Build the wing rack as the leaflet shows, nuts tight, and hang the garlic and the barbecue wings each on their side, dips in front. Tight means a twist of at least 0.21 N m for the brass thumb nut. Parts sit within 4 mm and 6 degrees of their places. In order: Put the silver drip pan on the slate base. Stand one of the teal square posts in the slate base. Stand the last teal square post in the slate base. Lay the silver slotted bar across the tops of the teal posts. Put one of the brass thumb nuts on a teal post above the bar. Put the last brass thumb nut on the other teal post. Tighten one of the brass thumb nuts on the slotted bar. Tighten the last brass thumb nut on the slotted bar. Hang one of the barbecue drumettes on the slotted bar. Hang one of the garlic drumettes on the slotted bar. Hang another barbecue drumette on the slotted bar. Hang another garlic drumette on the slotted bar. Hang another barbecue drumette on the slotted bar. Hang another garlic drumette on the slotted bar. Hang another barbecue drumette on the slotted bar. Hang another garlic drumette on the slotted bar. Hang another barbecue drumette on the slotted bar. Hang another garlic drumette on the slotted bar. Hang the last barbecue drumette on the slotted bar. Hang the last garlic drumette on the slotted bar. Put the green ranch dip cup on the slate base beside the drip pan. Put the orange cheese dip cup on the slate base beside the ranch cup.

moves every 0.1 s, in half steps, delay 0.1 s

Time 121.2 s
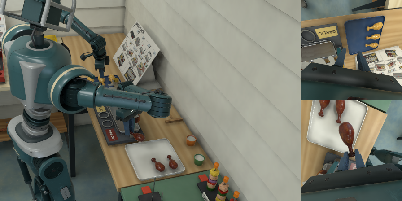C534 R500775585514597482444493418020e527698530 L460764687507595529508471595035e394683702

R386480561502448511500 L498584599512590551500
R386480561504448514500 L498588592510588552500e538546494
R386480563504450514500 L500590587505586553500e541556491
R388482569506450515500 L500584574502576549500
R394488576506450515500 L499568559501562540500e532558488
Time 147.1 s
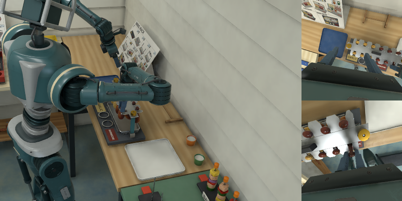C534 R492765613486599496534501406020e527695548 L478732669526592530539518410080e403663693

R524500510
R509502505501500503500
R494506498500500500500
R487508494e501496503
R487508495
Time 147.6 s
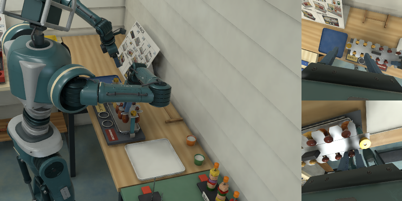C534 R495766614480598494534501406020e527697547 L478732669526592530539518410080e403663693

R494504500500500500514
hold
R500502500
R501502498
hold
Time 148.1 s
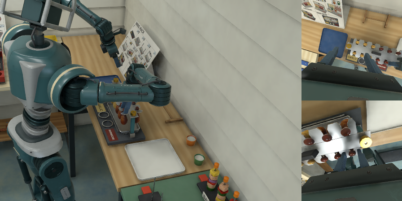C534 R494766614480598493534501406033e527696548 L478732669526592530539518410080e403663693

R501500498
R503496499
R504480501
R510462501501500498532
R523442493500504494500
R541436478498510489500
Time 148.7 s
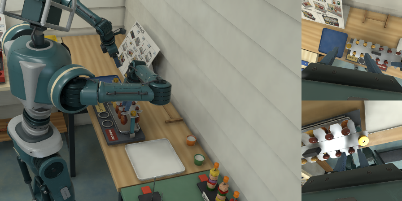C534 R495761614481598494534500406039e527695547 L478732669526592530539518410080e403663693

R576458463498516482500
R607492448498518480500
R621524444498518480500
R621544444499518478500e495508446
R617556447499518478500
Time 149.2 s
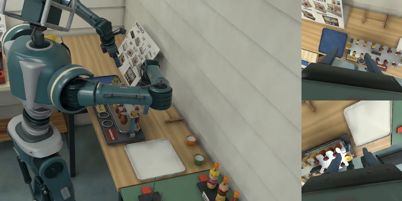C534 R520757603496600494519495402066e527690533 L478732669526592530539518410080e403663693

R617560449499518478500
R615564448499518478500
R616564451501518477500
R616564451504518476500
R616564451504518476500
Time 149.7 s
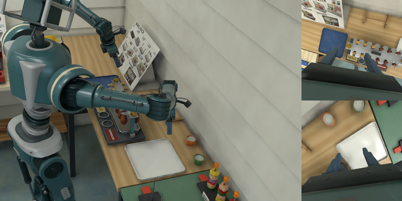C534 R550772589514599493501493400066e526695523 L478732669526592530539518410080e403663693

R614564450504518476500e500520500
R612562451505518479500
R601554456505514480500
R584546463504512482500
R549526481
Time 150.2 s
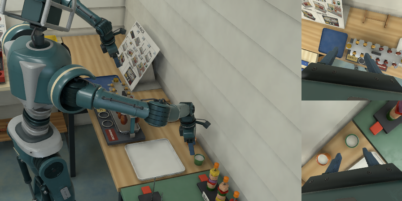C534 R579788576530595493485498401066e525702523 L478732669526592530539518410080e403664693

R518508498502502494500
R502500505
hold
hold
hold
hold
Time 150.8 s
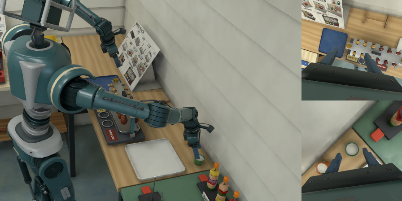C534 R583790575534594494483500402066e525704524 L478732669526592530539518410080e403663693

R505520498
R514540496
R518550496
R518544498502500501481
R510528497
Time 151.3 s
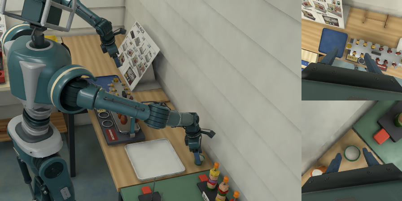C534 R586798574534594494482500402065e525708527 L478732669526592530539518410080e403664693

R504510499
R502502501
hold
hold
R500496500
R496470499
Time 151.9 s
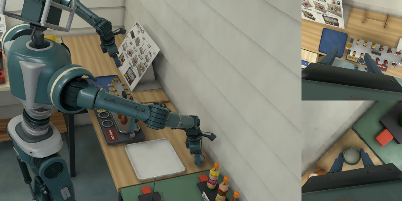C534 R587800574533594494482500402049e525710529 L478732669526592530539518410080e403663693

R485440495
R447436482
R408450471e480458415
R388462464e475464413
R383464466
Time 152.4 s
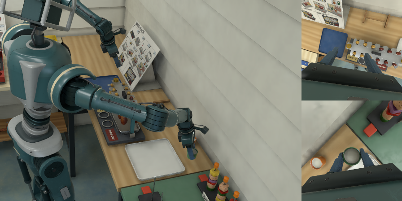C534 R573788570534594495483501402049e523702516 L478732669526592530539518410080e403663693

R381462476
R382450492
R387444514
R395440534
R408436553
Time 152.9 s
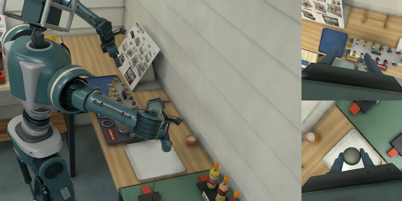C534 R543775568534594495483501402049e516698500 L478732669526592530539518410080e403664693

R416434566497500501500e530480561
R423432577e537472582
R427432583e536470599
R429436586e531470608
R424442586e523472618
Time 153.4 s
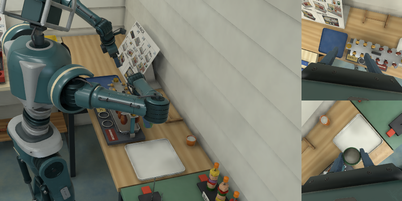C534 R522758586534594494482500402049e523693516 L478732669526592530539518410080e403663693

R417454584500498500500e516472620
R410464579500496500500e504476624
R398484571500488500500e497486621
R391504560499480502500e487498618
R389528547499476502500e480512614
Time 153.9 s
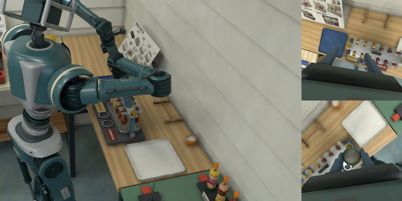C534 R498749607534594496489500401049e526686548 L478733669526592530539518410080e403664693

R392548537502476501500e471528610
R405566544502474501500e461542607
R420578555500474500500e458548600
R440584570499476502500
R458588581501476503500
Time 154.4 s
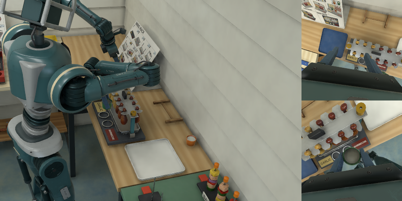C534 R473764620534594503511499401049e518694578 L478732669526592530539518410080e403663693

R477590587502476501500
R491586590502476501500
R501574583502478501500
R507560568502482501500
R508536539502488501500
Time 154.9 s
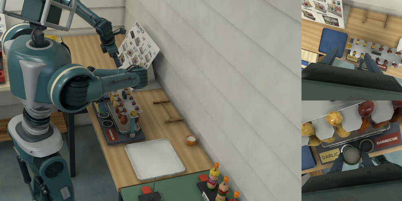C534 R468786642532594510531500405049e506707592 L478732669526592530539518410080e403663693

R506512515
hold
hold
hold
hold
hold
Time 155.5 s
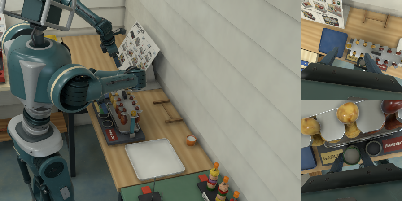C534 R469789645532594512534500406049e504710593 L478732669526592530539518410080e403663693

R502508501501500498500
R504518501
R502522501501500498500
R500520500
R497518501e494504506
R499514502
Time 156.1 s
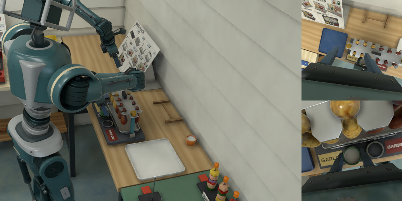C534 R469793645533594512534500406049e504712594 L478732669526592530539518410080e403663693

R502506501
hold
hold
R500500500
R500502500500500500511
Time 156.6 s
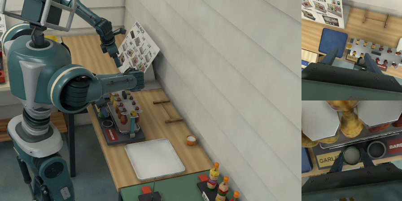C534 R469795645533594512534500406049e503712594 L478732669526592530539518410080e403663693

hold
hold
hold
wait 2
R498494499
R491466495
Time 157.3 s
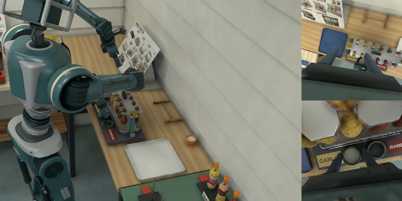C534 R469795645533594512534500406060e503713594 L478732669526592530539518410080e403663693

R485434489500502500506
R498406476501506498500
R519390464499512496500
R532380456498514495500
R537380453498514495500e535424459
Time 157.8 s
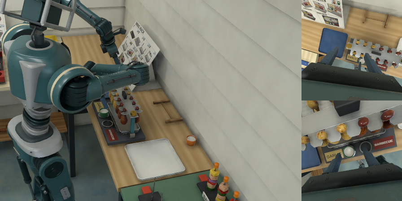C534 R470773639535593511529500404066e507703592 L478732669526592530539518410080e403663693

R548386453498514495500e536424449
R563398452498514495500
R588430452498514495500
R610466455499514496500
R622504463500514494500
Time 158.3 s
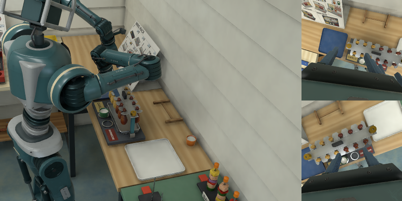C534 R487749627540591506517499401066e518686576 L478732669526592530539518410080e403663693

R624534470498514493500
R620554475498514493500
R617562481500514494500
R614566482500514494500e510524457
R615566480500512494500 Le501500498
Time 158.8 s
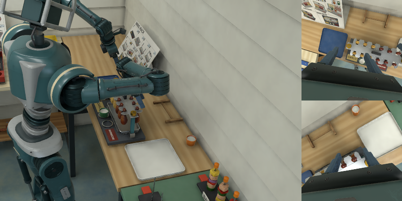C534 R518760620545589500504498400066e525690556 L478732669526592530539518410080e403663693

R615564480500512494500
R615562480503512492500
R615566478503512492500
R616564476503512492500
R614562475502514494500
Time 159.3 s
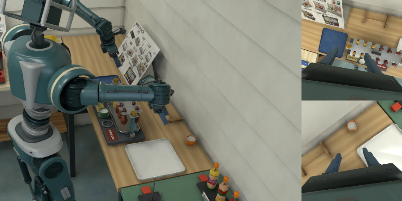C534 R549776614550587495493498400066e527697549 L478732669526592530539518410080e403663693

R612560475501512492500
R598554479501510492500
R580544483502508494500
R547524493
hold
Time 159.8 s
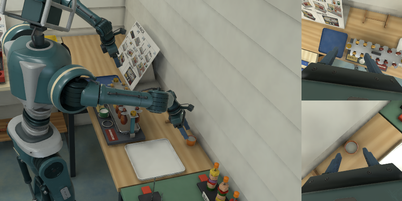C534 R575790608553584490483499402066e526707550 L478732669526592530539518410080e403663693

hold
hold
R500500500
R500500500
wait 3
R511518499
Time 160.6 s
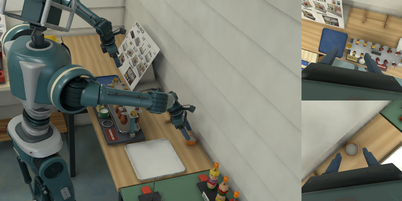C534 R575790608553584491483500401066e526708551 L478732669526592530539518410080e403663693

R524536498
R529546495500502500500
R527540496501500498481
R516526497
R507510498500500500500
